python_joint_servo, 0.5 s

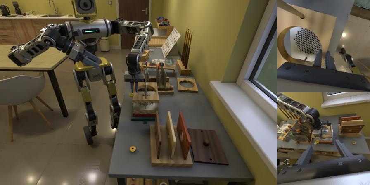R joints 72 43 -52 95 104 -69 -29, 514 -83 366, 21 77 -60, 97 -26 0, 75. L joints 96 20 -115 73 -78 70 19, 528 118 147, 0 1 -100, -49 -87 0, 13. Torso joints 437. Base. Camera 1241 -235 653, -74 40 -55, 47 88 0
right.servo_j([1.256, 0.752, -0.915, 1.653, 1.810, -1.198, -0.515])
right.gripper.move(0.075)
left.servo_j([1.668, 0.356, -2.004, 1.266, -1.356, 1.227, 0.336])
left.gripper.move(0.013)
torso.move(0.437)
base.move(0.000, 0.000, 0.000)

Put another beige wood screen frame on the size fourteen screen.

left.servo_j([1.568, 0.330, -2.029, 1.212, -1.409, 1.137, 0.332])
left.gripper.move(0.029)
base.move(0.000, 0.000, 0.001)
